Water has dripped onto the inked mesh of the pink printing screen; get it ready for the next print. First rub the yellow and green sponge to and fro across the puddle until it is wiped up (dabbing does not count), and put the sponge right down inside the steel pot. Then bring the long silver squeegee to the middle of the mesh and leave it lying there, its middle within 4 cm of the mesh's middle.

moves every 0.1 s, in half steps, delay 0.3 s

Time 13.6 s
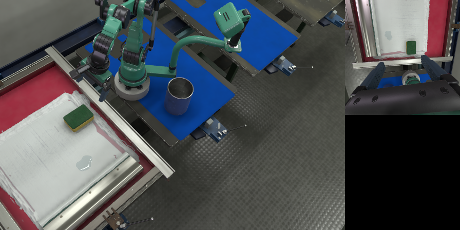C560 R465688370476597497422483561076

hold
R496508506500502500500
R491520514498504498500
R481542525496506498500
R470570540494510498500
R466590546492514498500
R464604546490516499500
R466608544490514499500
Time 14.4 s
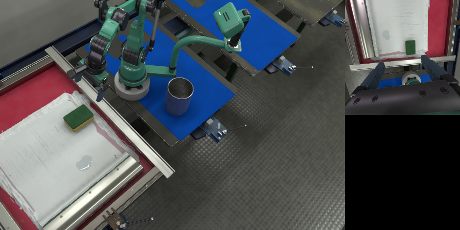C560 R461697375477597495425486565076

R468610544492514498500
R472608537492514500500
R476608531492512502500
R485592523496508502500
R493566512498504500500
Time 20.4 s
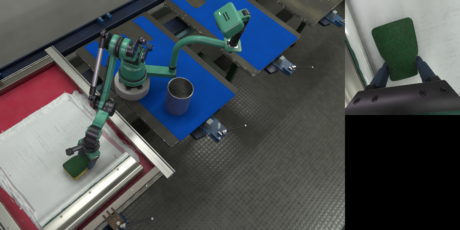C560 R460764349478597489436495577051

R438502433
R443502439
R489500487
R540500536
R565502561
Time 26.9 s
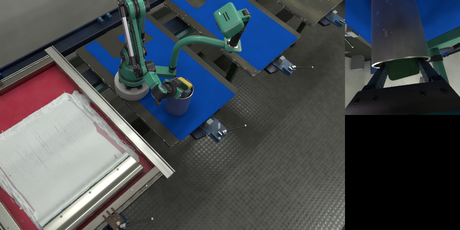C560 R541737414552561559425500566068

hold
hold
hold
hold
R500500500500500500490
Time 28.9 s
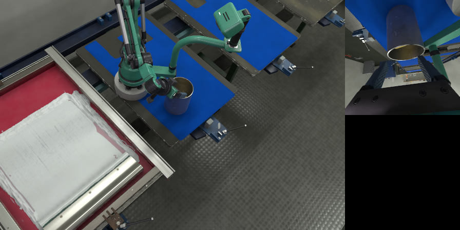C560 R532728401552576539437503578063

R424508392466516540500
R422512392466510540500
R422514392468506542500
R420514388468502544500
R420514388468498544500
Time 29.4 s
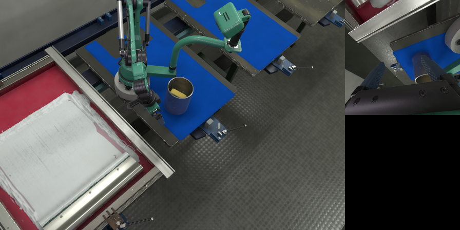C560 R511730371525597502451511587076

R422516392470496544500
R424516394472494545500
R422518392474490547500
R424522394474488547500
R425528396475486549500
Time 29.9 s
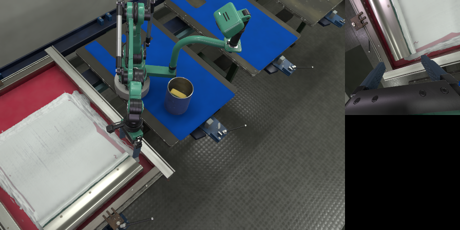C560 R490734341485596475445513582076

R431532403478486549500
R448538425484488541500
R467540450489492527500
R485530477495496512500
R496518492
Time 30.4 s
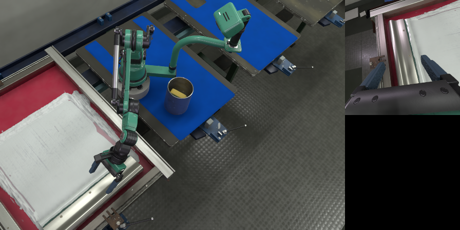C560 R471741315452575454432502573076

hold
hold
R502504500
R500516500
R500530500
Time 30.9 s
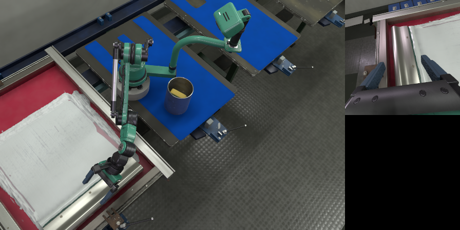C560 R469745312449571451431500572076

R500542500
R502548502
R500542502
R500530500
R500524500
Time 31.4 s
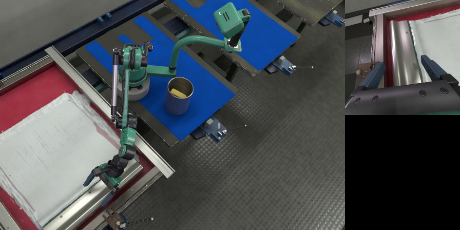C560 R469754312449571451431500572076

R500520500
R500512500
hold
hold
R500500500500500500460
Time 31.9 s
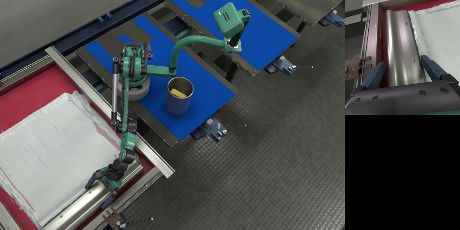C560 R469761312449571451431500572076

R500500500500500500460
R500500500500500500460
hold
hold
R500500500500500500490
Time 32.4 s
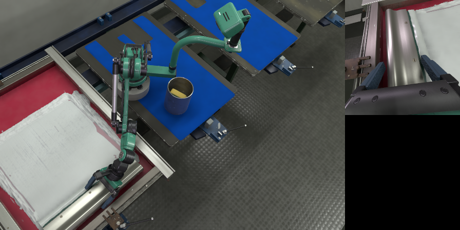C560 R469761313449571451431500572076

R500500500500500500490
R500500500500500500490
hold
hold
hold
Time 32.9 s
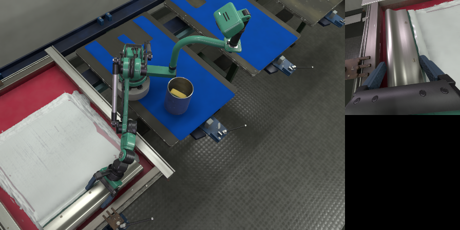C560 R469761313449571451431500572070

hold
R500488500
R496478504
R487468513500502500500
R475462525500506500500
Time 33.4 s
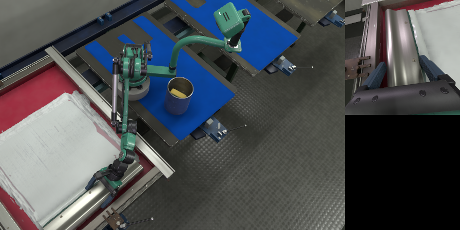C560 R469760313449571451431500572070

R456466544500510502500
R439474561498512502500
R429484570498514500500
R430492572500516500500
R428496574500518502500
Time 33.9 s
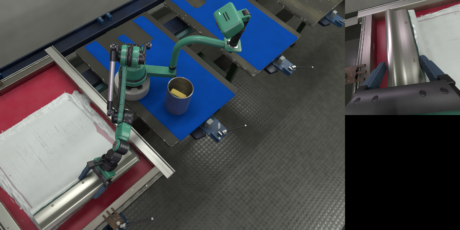C560 R459752322446571454435500576070

R426500574500516502500
R430504572500516500500
R428508572502516500500
R435514563500514500500
R447518555500512500500
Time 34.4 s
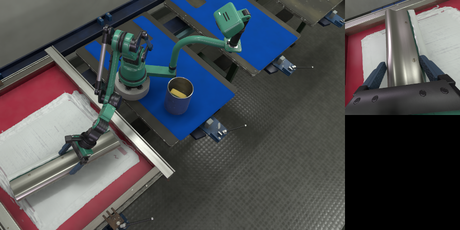C560 R439752342440571463448500585070

R468518536500508500500
R483516519
R494508506500502502500
hold
hold
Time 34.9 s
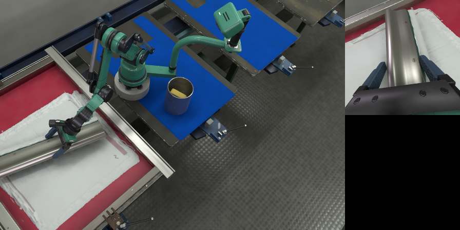C560 R427757354437571468455500590070

hold
R500504500
R500512500
R500514500
R500514500500500500514
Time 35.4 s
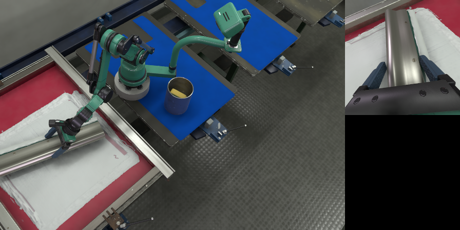C560 R427758354436570469456500590070

R500508500
hold
hold
hold
hold
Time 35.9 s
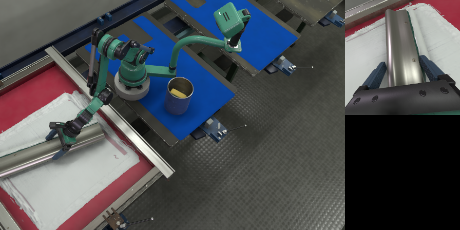C560 R426761354436571469456500590070

hold
hold
R500486500
R502468502
R506446504
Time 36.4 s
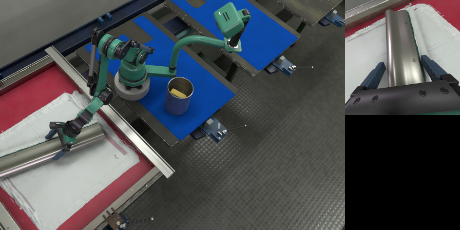C560 R427760354436570469456500590076

R512428505
R523418511
R529416515
R527434513
R518460509
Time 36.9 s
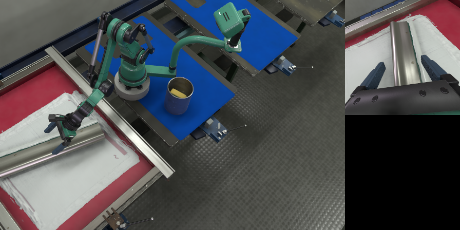C560 R429745356436571469456500590076

R508480504
hold
R500500500
hold
hold
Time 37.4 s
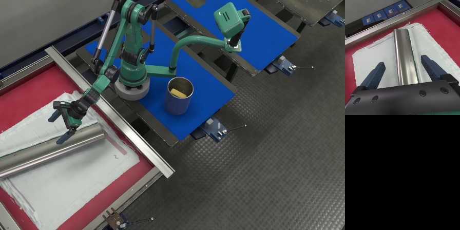C560 R434734358436571469456500590076

hold
hold
hold
hold
hold
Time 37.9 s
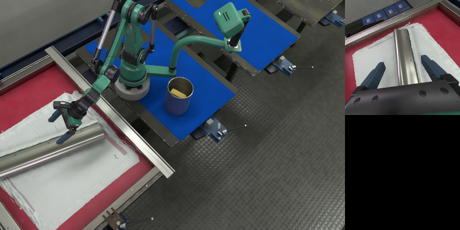C560 R434734358436570469456500590076

hold
hold
hold
hold
hold
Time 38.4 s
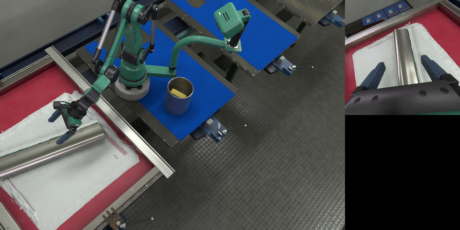C560 R434734358436570469456500590076

hold
hold
hold
hold
hold
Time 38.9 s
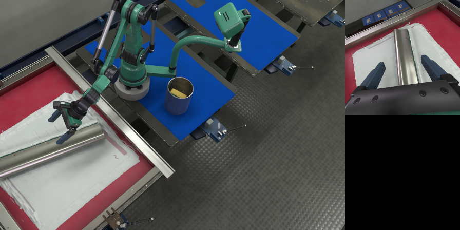C560 R434734358436570469456500590076

done
